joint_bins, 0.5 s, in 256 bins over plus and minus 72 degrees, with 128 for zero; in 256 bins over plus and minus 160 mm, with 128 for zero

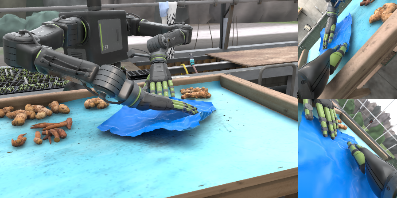R joints 79 68 -93 74 139 -49 -72, 536 -367 871, 14 20 -97, 56 79 24, 28, tips 56 104 74, 27 141 99, 5 154 102, -17 142 100, -40 123 85. L joints 82 3 -92 93 58 -54 37, 419 -185 882, 3 -4 -100, -49 87 -5, 30, tips 55 -104 74, 26 -142 98, 4 -156 100, -17 -144 99, -39 -123 85. Torso joints 376. Camera 843 -971 1181, -48 82 -31, 87 49 -5

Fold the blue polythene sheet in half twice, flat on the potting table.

130 125 125 129 121 143 146 76 128 128 128 128 128 128 128 128 128 128 128 128 128 128 128 128 128 128 128 128 128 128 77 128 128 128 128 128 128 128 128 128 128 128 128 128 128 128 128
